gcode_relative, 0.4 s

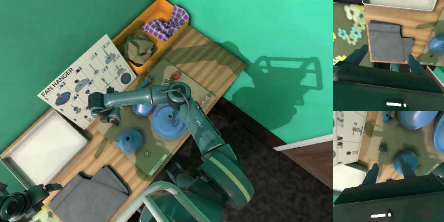R 533 -60 169, 0 1 -100, -68 -73 0, 58. L 406 304 274, 0 0 -100, 0 -100 0, 110. Base. Camera 181 -88 1059, 22 -20 -95, -66 -75 0

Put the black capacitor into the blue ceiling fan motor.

T1 G91 G1 X13.4 Y0.6 Z-52.7 A-0.1 B0.5 C-15.5 S58.3
